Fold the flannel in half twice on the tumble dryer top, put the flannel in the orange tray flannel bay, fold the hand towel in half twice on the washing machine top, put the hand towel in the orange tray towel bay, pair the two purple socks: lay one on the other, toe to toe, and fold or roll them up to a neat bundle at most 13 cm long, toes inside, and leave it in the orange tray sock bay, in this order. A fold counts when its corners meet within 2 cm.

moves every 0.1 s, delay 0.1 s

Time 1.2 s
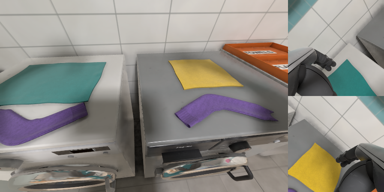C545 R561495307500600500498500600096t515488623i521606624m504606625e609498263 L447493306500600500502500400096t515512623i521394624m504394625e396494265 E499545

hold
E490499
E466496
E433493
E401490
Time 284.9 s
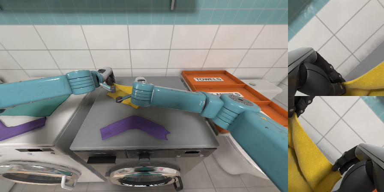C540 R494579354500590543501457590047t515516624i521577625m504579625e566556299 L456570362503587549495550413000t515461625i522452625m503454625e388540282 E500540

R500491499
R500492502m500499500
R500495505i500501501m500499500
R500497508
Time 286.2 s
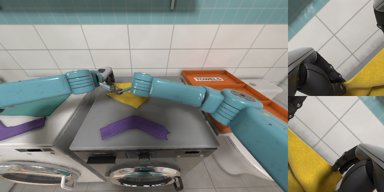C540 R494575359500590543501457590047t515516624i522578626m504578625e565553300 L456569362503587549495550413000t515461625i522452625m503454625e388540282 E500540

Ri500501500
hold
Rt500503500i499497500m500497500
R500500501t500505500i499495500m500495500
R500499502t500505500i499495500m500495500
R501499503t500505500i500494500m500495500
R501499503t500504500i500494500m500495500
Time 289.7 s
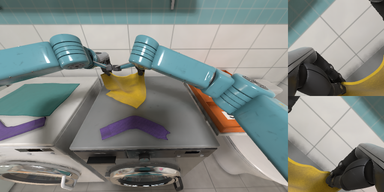C540 R495551359500593537499463593000t513546624i521544624m502550627e563539301 L456550359501593538499538407000t515461625i522452625m503454625e391527283 E500540

R499470485 L500471486
R499472483 L499472484
R499473480e498477498 L499473482
R499474477e502468496 L499476478
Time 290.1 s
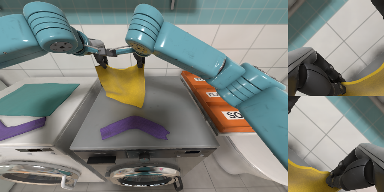C540 R494539352499593538499462593000t513546624i521544624m502550627e562532300 L455538352501593538499538407000t515461625i522452625m503454625e390521280 E500540

R498477474e504465493 L498480474e496486491
R498482471e504467492 L497484472
R498487470e503469491 L497488472
R499493474e502475492 L497494474
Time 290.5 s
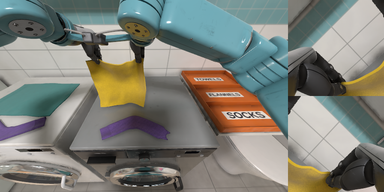C540 R494532340500593538499462593000t513546624i521544624m502550627e565518298 L454531340500593538499538407000t515461625i522452625m503454625e387517276 E500540

R499495480e502481494 L498494479
R499499485 L499498484
R500500492e500493497 L500498492
R500500497 L500500497
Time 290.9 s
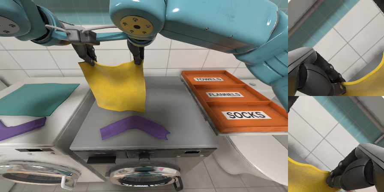C540 R493530333500593538499462593000t513546624i521544624m502550627e565513295 L454530333500593538500538407000t515461625i522452625m503454625e386516274 E500540

hold
hold
L500500500
hold
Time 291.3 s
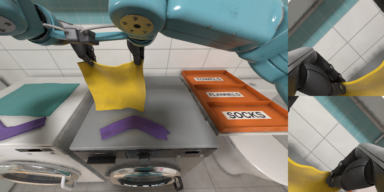C540 R494530333500593538499462593000t513546624i521544624m502550627e565512295 L454530333500593537500537407000t515461625i522452625m503454625e386516274 E500540

hold
hold
hold
hold
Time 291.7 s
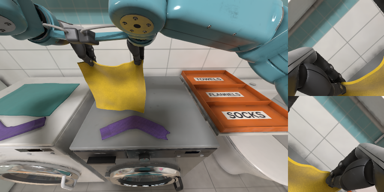C540 R494530333500593538499462593000t513546624i521544624m502550627e565512295 L454530333500593537500537407000t515461625i522452625m503454625e386516274 E500540

hold
hold
R502501499500495499500e511496497 L496502500500504500500
R505501498499491499500e519494495 L493503500500509500500e486509488
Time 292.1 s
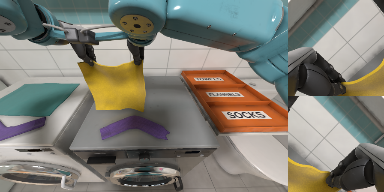C540 R494530333499593538497462593000t513546624i521544624m502550627e567511295 L453530333501593537498537407000t515461625i522452625m503454625e385517273 E500540

R504500499499493500500 L495502499500507500500
R501499499
L500501500
hold
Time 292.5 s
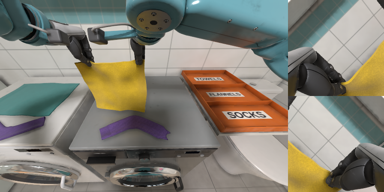C540 R495530332497593537491463592000t513546624i521544624m502550627e570510294 L452530333503593537492538408000t515461625i522452625m503454625e382518270 E500540

hold
hold
hold
B500509500
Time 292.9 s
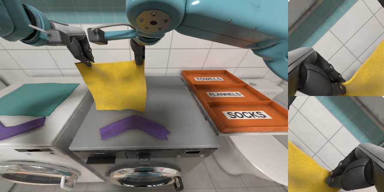C540 R495530332497593537491463593000t513546624i521544624m502550627e570510294 L452530333503593537492538408000t515461625i522452625m503454625e382518270 E500540

B500523500
B500537501
B500543501
B500539501
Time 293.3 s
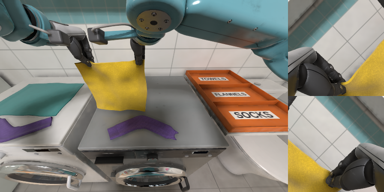C540 R495530332497593537491463592000t513546624i521544624m502550627e571510294 L452530333503593537492538408000t515461625i522452625m503454625e382518270 E500540

L501499500500501500500 B500525500
hold
hold
hold
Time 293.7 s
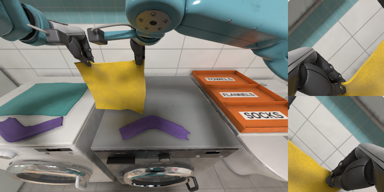C540 R495530332497593537491463593000t513546624i521544624m502550627e570510294 L452530333503593537491538408000t515461625i522452625m503454625e382518270 E500540

hold
hold
hold
hold
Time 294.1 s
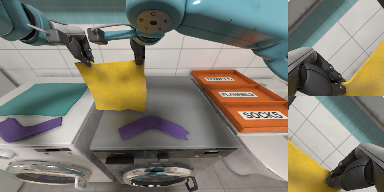C540 R495530332497593537491463593000t513546624i521544624m502550627e570510294 L452530333503593537491538408000t515461625i522452625m503454625e382518270 E500540

hold
hold
hold
hold
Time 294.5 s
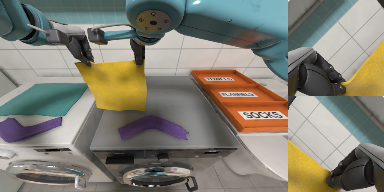C540 R495530332497593537491463593000t513546624i521544624m502550627e570510294 L452530333503593537491538408000t515461625i522452625m503454625e382518270 E500540

hold
hold
hold
R500502502 L499502502
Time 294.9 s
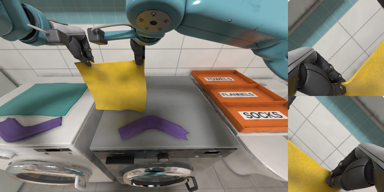C540 R495530332497593537491463593000t513546624i521544624m502550627e570510294 L452530333503593537491538408000t515461625i522452625m503454625e382518270 E500540

R499505505 L498505505
R499509510 L498508508
R499512513 L499511510
R500515514 L500515512
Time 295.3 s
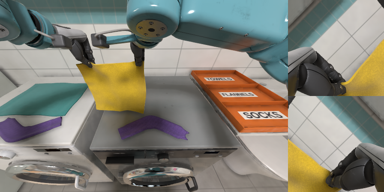C540 R494533336497593537491463593000t513546624i521544624m502550627e570513295 L451533336503593537491537408000t515461625i522452625m503454625e382520271 E500540

R500517515501499500500 L500517515
R500518516 L500518515
R501518516 L499519515
R501519515 L500519515
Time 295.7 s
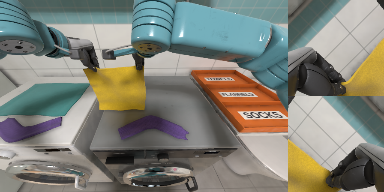C540 R494541343497593537490463592000t513546624i521544624m502550627e571518296 L451541342503593537491537408000t515461625i522452625m503454625e382524273 E500540

R501519515 L500518516
R500519515 L500518516
R499518515e499508502 L500518517
R499518516 L500517518
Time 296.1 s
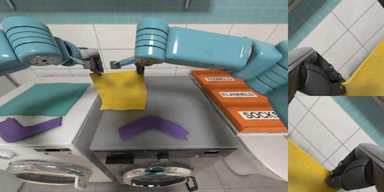C540 R494549349497593537490463592000t513546624i521544624m502550627e571523298 L451549349503593537492537408000t515461625i522452625m503454625e383528275 E500540

R500517516 L500517518
R500517517 L500518518
R500516518 L500516518
R499516518 L500515517
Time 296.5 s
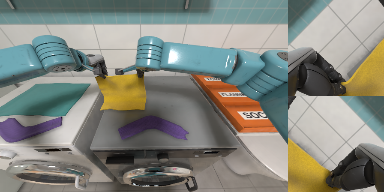C540 R494556357497593537490463592000t513546624i521544624m502550627e570528299 L451556357503593537492537408000t515461625i522452625m503454625e385532278 E500540

R499516517 L500516516e505504506
R499517518 L500516517
R500516519e495507502 L500516519
R500515519 L500516519
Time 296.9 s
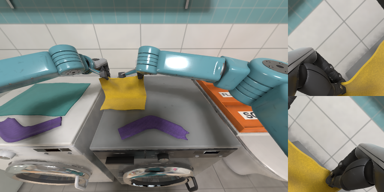C540 R494563364497593537490463592000t513546624i521544624m502550627e568531300 L451562364503593537491537408000t515461625i522452625m503454625e388533281 E500540

R501515518 L500515518
R500515517 L500513517
R500512515 L499512515
R500508511 L499509511
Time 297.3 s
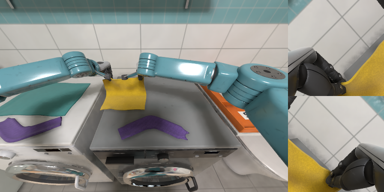C540 R494569371497593537490463592000t513546624i521544624m502550627e566535300 L451568371503593537491537408000t515461625i522452625m503454625e391537284 E500540

R500505507 L499506507
R500503504 L500503504
hold
hold
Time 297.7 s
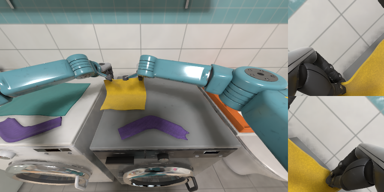C540 R494570374496593537490462592000t513546624i521544624m502550627e565536301 L451570374503593537491538408000t515461625i522452625m503454625e392538285 E500540

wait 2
R501501497 L500500497
R501501493501500501500 L500500494501500500500
R501500489502500501500 L501500490502500499500
R500500486503500500500 L501501487503500499500
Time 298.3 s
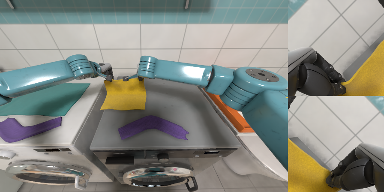C540 R494571372496592538491461592000t513546624i521544624m502550627e567537301 L451570372503592538492538408000t515461625i522452625m503454625e390538284 E500540

R501501483503501500500e507498499 L501502483504500500500
R501502481504501501500 L501503480504500500500
R500502480505500501500 L501503479504500499500
R500505479504500500500 L500504480505500499500e490503490
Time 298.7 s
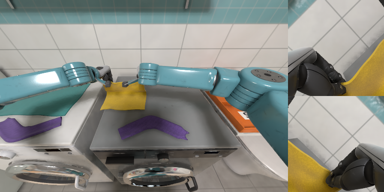C540 R495571364495590544492456589000t513546624i521544624m502550627e570537300 L452571365504590544492544411000t515461625i522452625m503454625e386541280 E500540

R500506479505500500500 L500507481505500500500
R500509480506500501500 L500509481506500500500
R501511482506500501500 L500513482506500500500
R501513484506500500500e502507500 L500514483506500499500
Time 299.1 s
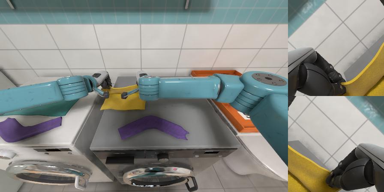C540 R495574356494586551492449586000t513546624i521544624m502550627e573541300 L452574357505586551492551415000t515461625i522452625m503454625e382544276 E500540

R500513484506500500500 L500513484506500499500
R500514484506500500500 L500513484506500499500
R500514486505500500500 L500513486505500500500
R500512489505500500500 L500512489505500500500
